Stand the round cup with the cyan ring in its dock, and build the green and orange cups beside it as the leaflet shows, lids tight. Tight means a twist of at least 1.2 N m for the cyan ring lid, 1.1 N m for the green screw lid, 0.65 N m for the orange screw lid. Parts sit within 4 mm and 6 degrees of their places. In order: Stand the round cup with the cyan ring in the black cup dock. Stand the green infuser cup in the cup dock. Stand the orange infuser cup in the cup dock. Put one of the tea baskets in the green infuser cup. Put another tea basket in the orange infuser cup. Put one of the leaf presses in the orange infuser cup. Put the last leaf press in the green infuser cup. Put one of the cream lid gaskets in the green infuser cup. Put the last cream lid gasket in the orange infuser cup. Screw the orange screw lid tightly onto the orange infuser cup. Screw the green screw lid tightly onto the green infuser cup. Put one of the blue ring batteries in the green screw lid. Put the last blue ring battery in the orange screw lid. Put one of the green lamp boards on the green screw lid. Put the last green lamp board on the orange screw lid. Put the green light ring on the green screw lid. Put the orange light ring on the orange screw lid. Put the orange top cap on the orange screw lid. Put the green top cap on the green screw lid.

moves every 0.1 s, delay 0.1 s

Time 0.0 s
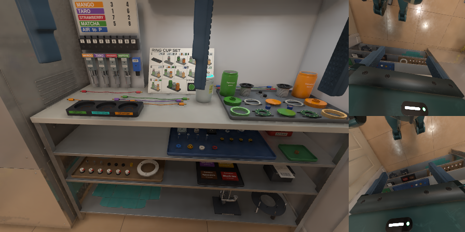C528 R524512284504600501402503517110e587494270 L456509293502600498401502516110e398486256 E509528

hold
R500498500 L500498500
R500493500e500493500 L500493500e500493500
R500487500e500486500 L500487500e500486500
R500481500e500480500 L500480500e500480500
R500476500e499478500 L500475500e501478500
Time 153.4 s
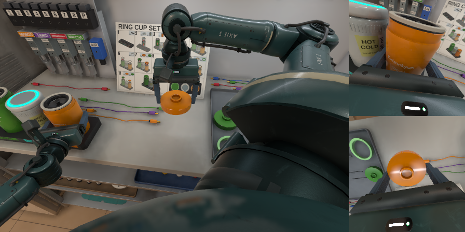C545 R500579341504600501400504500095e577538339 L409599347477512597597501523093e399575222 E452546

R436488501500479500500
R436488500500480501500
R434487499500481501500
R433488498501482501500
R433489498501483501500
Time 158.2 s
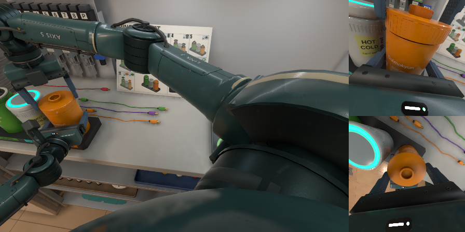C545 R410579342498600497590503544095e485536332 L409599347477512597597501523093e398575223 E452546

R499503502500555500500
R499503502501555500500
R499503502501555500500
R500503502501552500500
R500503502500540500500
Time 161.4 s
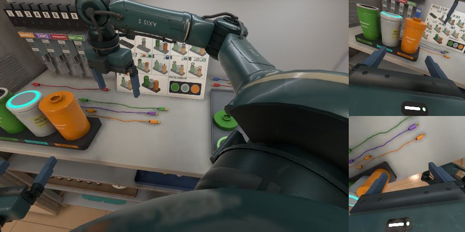C545 R465576349495600500597504476110e543539350 L407592294492515599600501508105e388563167 E452546

R564521506499469499500 L491493458499505500500
R563522506499468499500 L493495469500503500500
R563522506500468499500 L495497479
R563522506500468500500 L497499489500501500500
R563523507500469500500
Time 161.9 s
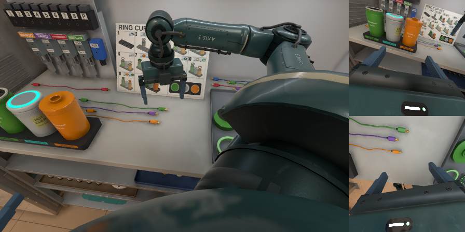C545 R494586351497600498596504526110e570540342 L404589278498516599600501502105e393558151 E452546

R563523507500470499500e551491461
R562522505500472499500e545491459
R562521504500475500500e541489455
R563519505500478500500e533486456
R558518505500483499500e525488462
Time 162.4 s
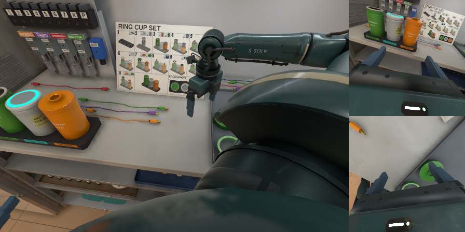C545 R527597353498600497571504571110e597535321 L404588277499516599600501501105e393557150 E452546

R548516505500488500500e518493469
R535511504500494500500e511495479
R524507503
R511503502
hold
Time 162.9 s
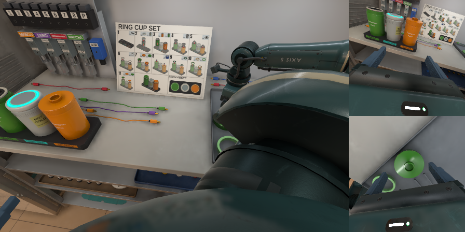C545 R550604355499600496557504582110e605530306 L404588277499516599600501501105e393557150 E452546

R500500500
hold
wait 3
R500508500
R501517500
R501522501
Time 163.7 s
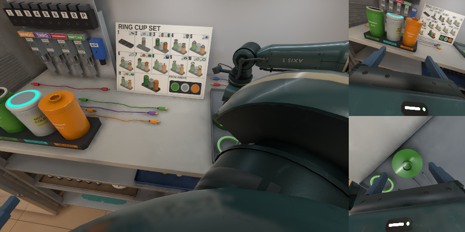C545 R551605355499600496557503582110e605530306 L404588277499516599600501501105e393557150 E452546

R501521500
R500517500
R500512500
R501506500
R500502500
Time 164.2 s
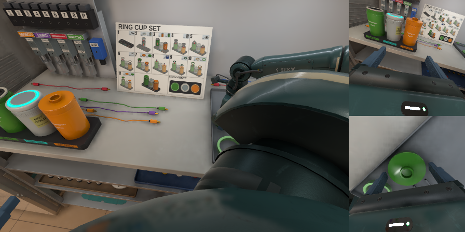C545 R551615355499600496557504582110e604531309 L404588277499516599600501501105e393557150 E452546

R500500500
R500500500500499500475
hold
R500500500500500500500
hold
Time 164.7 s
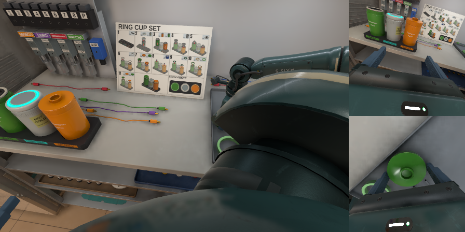C545 R551615355499600496556504583096e604531309 L404588277499516599600501501105e393557150 E452546

hold
hold
R500498500
R500490500
R500482500
R500481500
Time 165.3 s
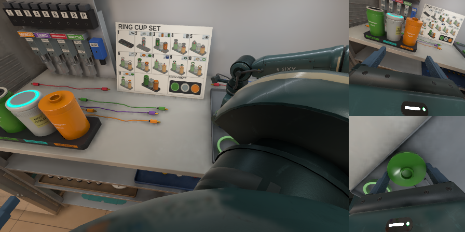C545 R551613355499600496556503583094e604530309 L404588277499516599600501501105e393557150 E452546

R500484500e503502494
R500491500
hold
hold
hold
B502502500
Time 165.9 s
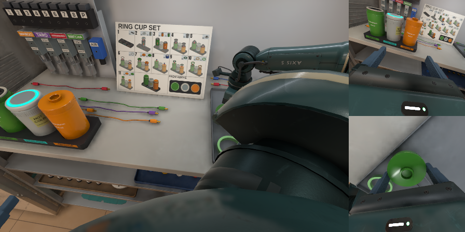C545 R551607355499600496556503583094e605530306 L404588277499516599600501501105e393557150 E452546

B506505498
R499499500 B512511496
B518517494
B524522492
B529526490
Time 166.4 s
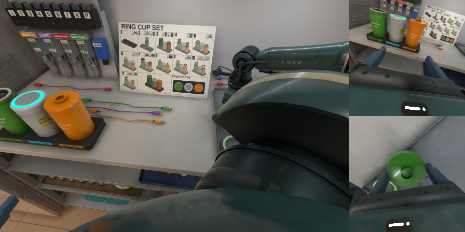C545 R551607355499600496556504583094e605530307 L403588277498516599600501501105e393557150 E452546

B533530488
B537534487
B539536487
B540537486
B541537486
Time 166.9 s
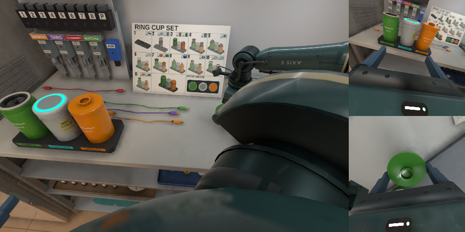C545 R551607355499600496556503583094e608530307 L404588277499516599600501501105e397557149 E452546

B540536486
B538534487
B535532488
B531529489
B527525491
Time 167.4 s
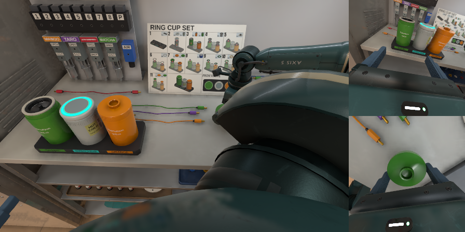C545 R551607355499600496556503583094e607530307 L404588277499516599600501501105e396557149 E452546

B521519493
B515514495
B509508497
hold
hold
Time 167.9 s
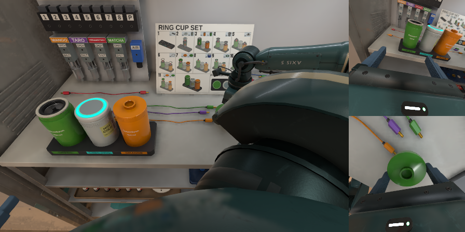C545 R551607355500600496556503583094e605530307 L404588277499516599600501501105e394557150 E452546

hold
hold
hold
R489492498500495500500 L499503514500504500500
R477483497500489500500 L499505531501509500500
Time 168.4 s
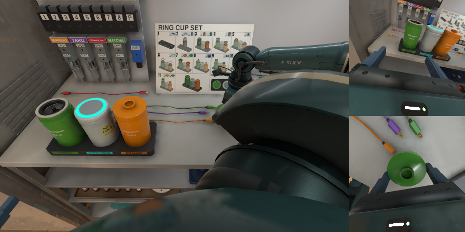C545 R551607355499600496556503583094e605530306 L404588277499516599600501501105e393557150 E452546

R463473497500482500500 L498508549501516500500
R454466498500475500500 L497511558501522499500
R449463499500469500500 L497512561501525499500
R447462499500465500500 L498511560501525499500
R448463500499462500500 L500509556502520500500
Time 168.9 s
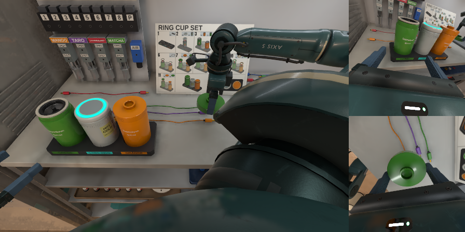C545 R529590353501600497517503599094e599533317 L403593305533513593594500466105e393578173 E452546

R448464500499459500500 L501509549501514500500
R445465498500456500500 L505508539
R443468497500455500500 L509505530
R442473496500453501500e444502534 L512505524
R441478494500452501500e442498528 L512504523
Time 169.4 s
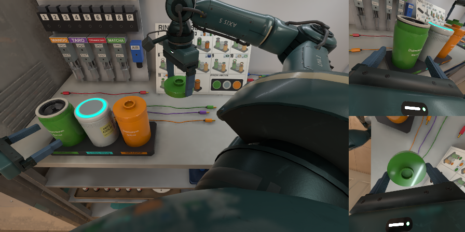C545 R502572352503600498443504582094e576539339 L407597327549512586587501450105e397584204 E452546

R440484491501452501500e439496523 L513504522500500500500
R438488488500453500500e440490516 L513504521e505501512
R437491486500454500500e441482510 L512503519e505499518
R437493486500456501500e444480505 L509502516
R437498485500458501500e444483500 L506502509
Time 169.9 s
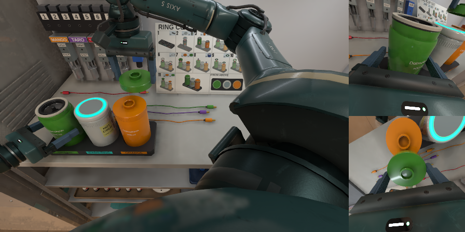C545 R468565346504600501400504502094e539532350 L414599339549512586587501450105e402584216 E452546

R437503486500461501500e442489495 L502502503500499500477
R437506485501465501500
R437507484500468501500
R438509484500471501500
R440511484500475501500
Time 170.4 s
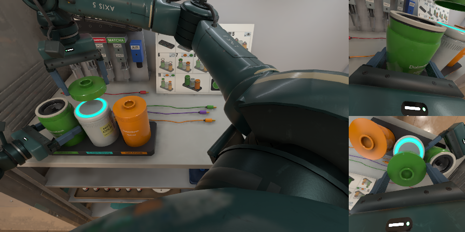C545 R439566340503600502415504447094e513529346 L414599339549512587587501451093e402584217 E452546

R447511487500481501500
R457511490500487501500
R469509493500493501500
R479507495
R490504498
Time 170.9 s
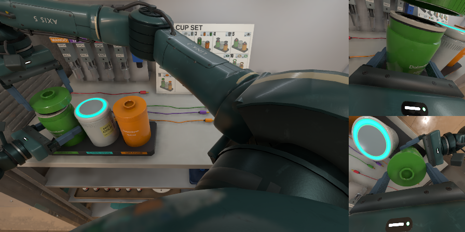C545 R416571334502600503432503426094e489530334 L414599339549512587587501451092e402584217 E452546

R497502500
hold
hold
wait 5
R501500500
L500498500
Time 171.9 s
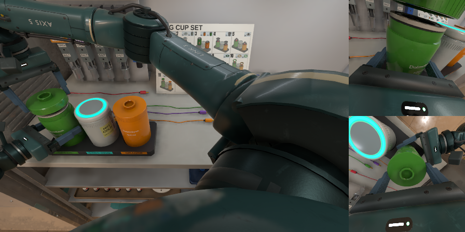C545 R414572334501600503432503427094e487530332 L414599339549512587587501451092e402584217 E452546

hold
hold
R500505499
R501510498
R501512499
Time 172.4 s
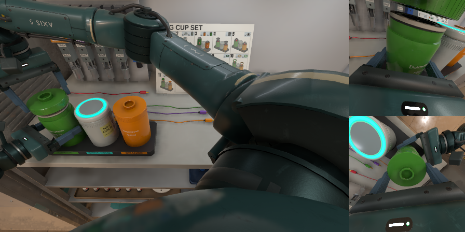C545 R414574334501600503432503427094e487531333 L414599339549512586587501451092e402584217 E452546

R500511499
R499510499
R500510499
L500499500500500500500
R500503499500504500500
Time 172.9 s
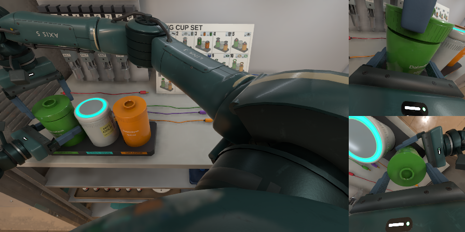C545 R414578334501600503432503427094e487533333 L414599339549512586587501451092e402584217 E452546

R500503500500522500500
R500503500500542500500
R501503500500553500500
R501503500500555500500
R501503500500555500500
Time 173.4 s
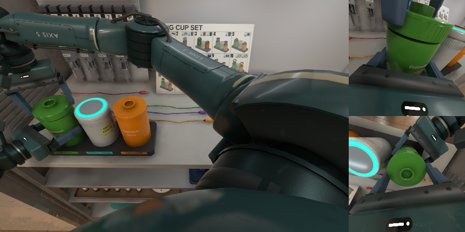C545 R414578333503600502405503468094e487533333 L414599339549512586587501451092e402584217 E452546

R500503500500556500500
R500503500500556500500
R500503499501556500500
R500503499501556500500
R501503500500556500500
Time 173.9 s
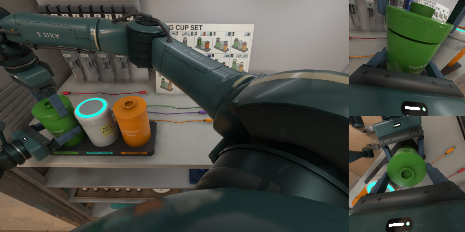C545 R413578332503600499421503561094e488533333 L414599339549512586587501451092e402584217 E452546

R501503500500555500500
R501503500500555500500
R501503499500556499500
R501503500500556499500
R500503500500556499500
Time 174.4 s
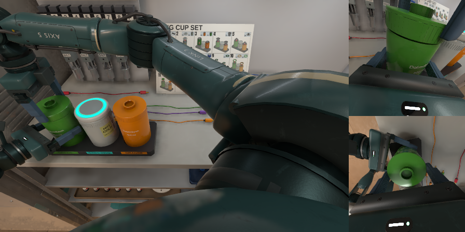C545 R412579332501600496507504600094e488533334 L414599339549512586587501451092e402583217 E452546

R501503500500555499500
R501502500500556499500
R501502500500556499500
R501502500500556499500
R501502500500555499500
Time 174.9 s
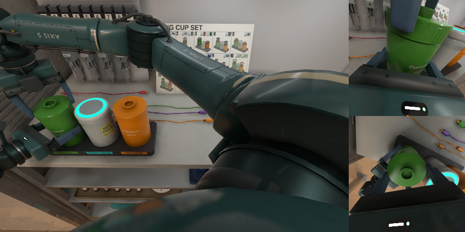C545 R411579334498600497587504549094e488533333 L415599339549513586587500451092e402583217 E452546

R501502500500555499500
R501502500500556499500
R501501500500556499500
R501501500500553499500
R501501500500540499500
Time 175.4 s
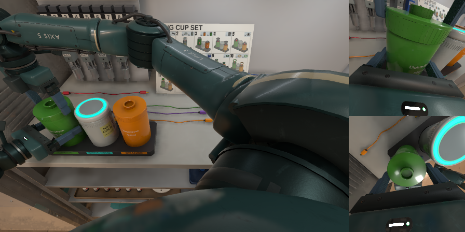C545 R412579335496600500589504454094e488534333 L415599339549513586587501450092e402583217 E452546

R501501500500526499500
R501501500500519500500
R501501501500518500500
R500501501500514500500
hold
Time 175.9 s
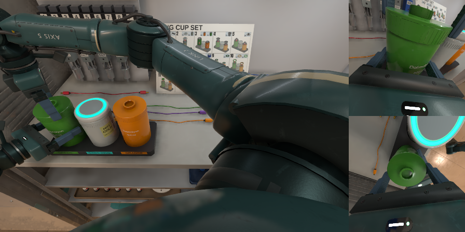C545 R413579335497600502559503419094e488534334 L415599339552513584585501447092e402583218 E452546

hold
R500501502500503500500
R500502502500499500514 L498499502501494500514
R500502501500499500508 L498499501501495500513
hold
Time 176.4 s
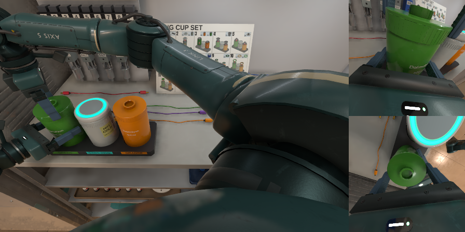C545 R413579335497600502560503420099e488534333 L415598340551512585586501449097e402583218 E452546

hold
R500497500 L499503498
R501486500 L495500489
R503475499500500500500 L489497479
R511474498500498500500 L484495472
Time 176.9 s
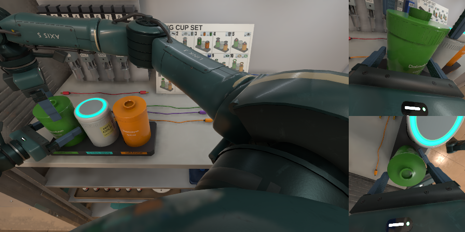C545 R413577335497600502559503419102e488533333 L414598338549512586587501450105e401584215 E452546

R522480499500496500500 L482494470
R540485503500492500500 L484494467499498500500
R554488504500489500460 L487494464499496500500
R564491504500487499460 L494494458499491500500
R567495505500486499460e563492522 L500492453500486500500
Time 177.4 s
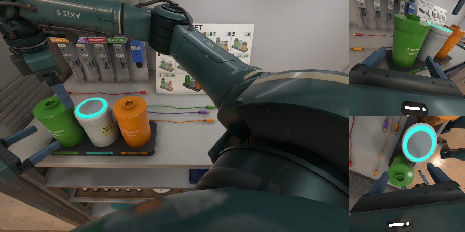C545 R429567336496600502567504426100e502529342 L405595321546513588588500453105e395583198 E452546

R569497505499486499460e566492517 L502492450499483501500
R569497504499485499460e565497511 L501491450499481501500
R567499505499485499468 L500490452499481500500
R566501505499484499500 L500490453500482500500
R566503505500483499500 L499491456500485500500e499457463
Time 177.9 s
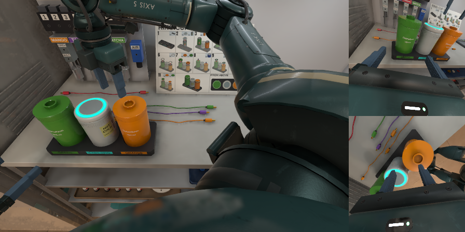C545 R463565338496600501583504445055e535528350 L404591296517515597598501483105e391570166 E452546

R566505505500483499500 L500494462500488500500e507475467
R566507505499482500500 L501496472499493500500e509487475
R567509505499481499500 L501498482e507492483
R567511504500480499500 L500498492
R566511504500479499500
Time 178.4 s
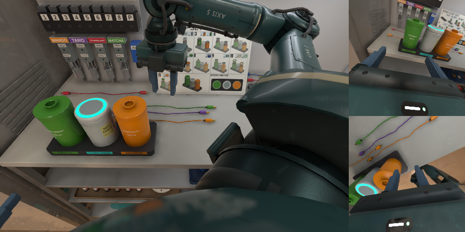C545 R497568340496600500596504473041e570534342 L403588278499516599600501501105e392556151 E452546

R566511504500479499500 L500500500
R565511504500478499500
R564512504500478500500
R564515504499478500500 L500500500
R564518504500478499500e534495436
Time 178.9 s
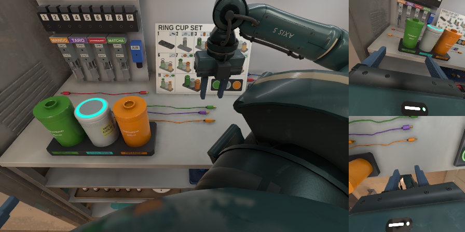C545 R534575342496600498599504515041e604540309 L404588277499516599600501500105e393556150 E452546

R564519504500477499500e525492437
R564517504501478499500e516498443
R563517505500479500500
R564517505500480500500
R564518505500481499500
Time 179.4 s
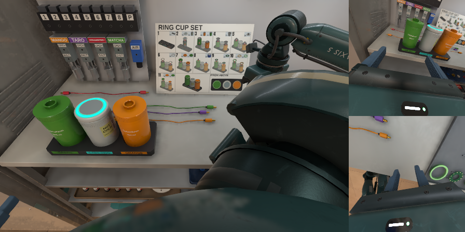C545 R564583343497600497587504548041e612539285 L404588277499516599600501500105e393555150 E452546

R563518505501482499500e501505473
R563517506501483500500e500506480
R564516506500484500500e500505486
R564516506500485499500e500502494
R563518506500486499500e500503500
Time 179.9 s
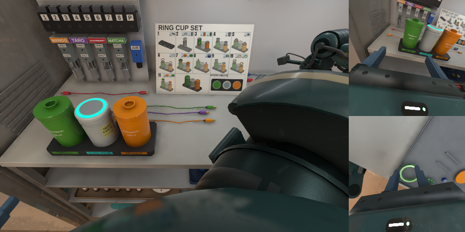C545 R597593345498600497568504573041e613541271 L404588277499516599600501500105e393556150 E452546

R563518506501487499500e500504506
R563518505501488500500e500506511
R562517505500489500500e499507516
R555514504500491499500e499506519
R546512504501494499500e499505520
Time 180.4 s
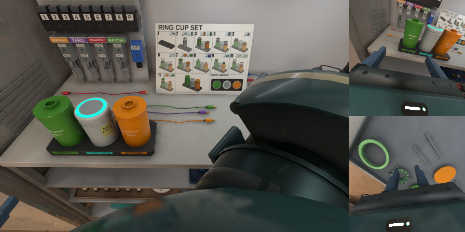C545 R631602346499600496551504586041e613543274 L404588277499516599600501500105e393555150 E452546

R533508503501497499500e499503516
R521505503e499503513
R510503503
R503501502
hold
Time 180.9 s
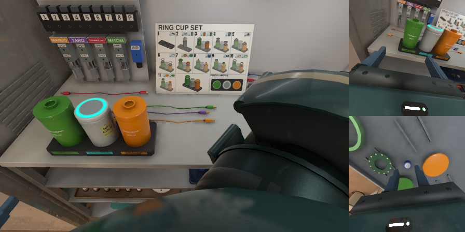C545 R647606346499600497546503589041e612545281 L404588277499516599600501500105e393555150 E452546

hold
hold
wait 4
L500501500
hold
hold
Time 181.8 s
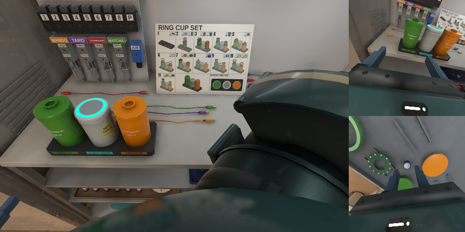C545 R646606347500600497546503589041e612545281 L404588277499516599600501500105e393556150 E452546

hold
R500510501
R500519501
R500521500
R500515500
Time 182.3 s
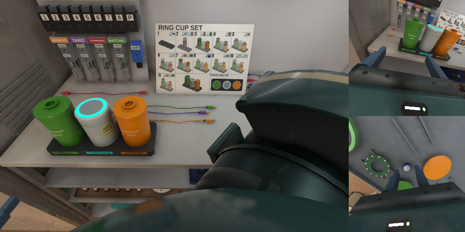C545 R646611347500600497546503589041e612547282 L404589277499516599600501500105e393556150 E452546

R500508500
R500503500
hold
R500500499500500500472
hold
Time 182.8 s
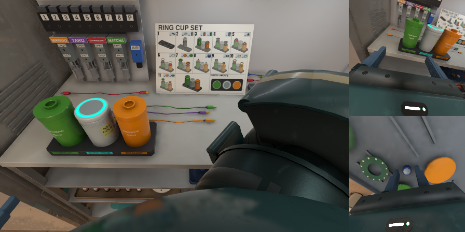C545 R646614347500600497546503589041e612549282 L404588277499516599600501500105e393556150 E452546

R500500500
hold
hold
hold
R500498500
R500490500
